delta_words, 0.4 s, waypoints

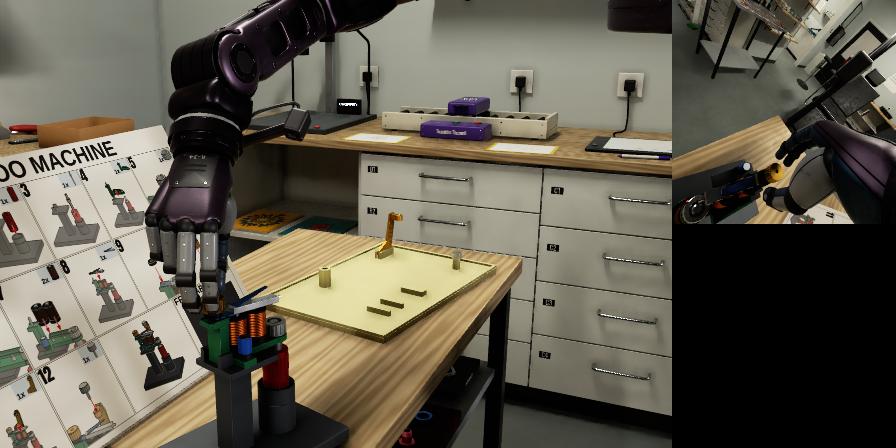R -108 227 603, 0 100 2, -11 2 -99, 33, tips 13 17 104, 20 62 105, 5 62 105, -8 33 53, -18 33 48. Base. Camera 402, 0 27 96, 100 0 0

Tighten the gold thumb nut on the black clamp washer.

R down 5 near 1 tipnear 1 ccw 36 close 17t500507500i500493500m500493500r500501502l500500500 B500500500
